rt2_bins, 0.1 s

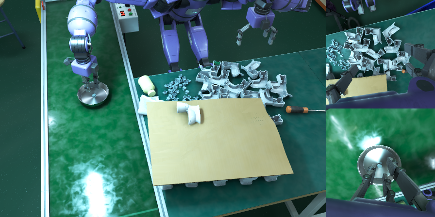R 495 -634 75, 1 0 -100, -82 58 -1, 25. L 559 125 251, 0 0 -100, 0 100 0, 128. Camera 1582 -552 1185, -61 16 -78, 23 97 1

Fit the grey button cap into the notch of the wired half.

0 128 128 128 128 127 129 205 128 128 128 128 128 128 0
